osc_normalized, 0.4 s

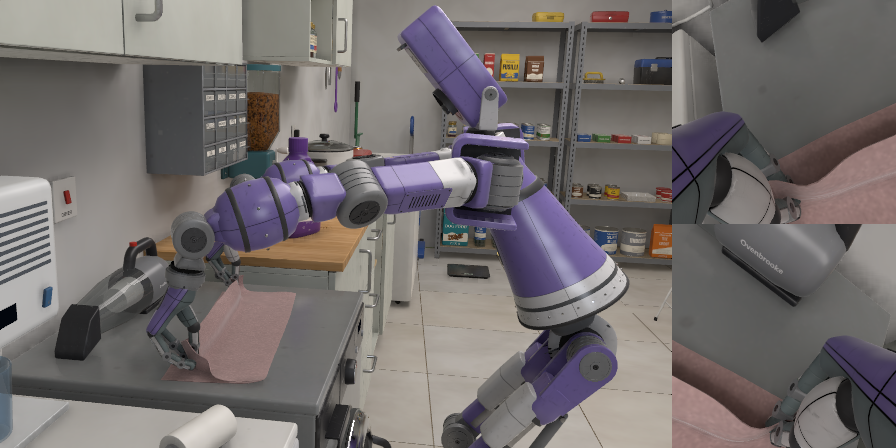R 647 70 30, -35 -1 -94, 94 3 -35, 0, tips 14 43 123, 22 49 125, 3 48 126, -13 47 122. L 585 500 29, -43 -11 -90, -87 -23 44, 0, tips 17 -43 123, 22 -53 126, 3 -47 124, -13 -47 122. Camera 176 1543 502, 15 -97 -21, -99 -16 2

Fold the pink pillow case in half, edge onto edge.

[0.025, -0.002, -0.001, 0.006, -0.041, 0.037, 1.00, -0.033, -0.244, 0.135, 0.021, 0.199, 0.087, -0.014, 0.146, 0.045, 0.000, 0.083, 0.000, 0.030, 0.005, 0.000, 0.005, -0.050, -0.022, 1.00, -0.035, 0.234, 0.126, 0.014, -0.190, 0.077, -0.014, -0.129, 0.036, -0.003, -0.080, -0.003]
